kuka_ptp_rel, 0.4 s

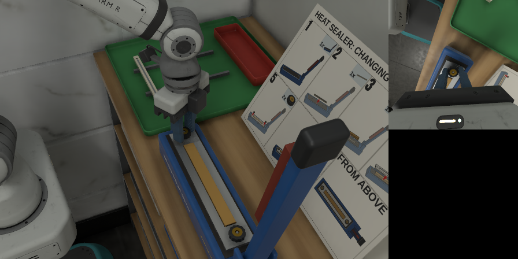R joints 17 4 124 0 52 47, 424 -112 87, 0 0 -100, 90 44 0, 27. Torso joints 380. Base. Camera 157 -687 717, 32 63 -70, 89 -46 -1

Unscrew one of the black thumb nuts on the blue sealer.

PTP_REL {A1 0.26, A2 0.13, A3 0.01, A4 0.24, A5 -0.11, A6 -48.20}
GRIP(0.3)
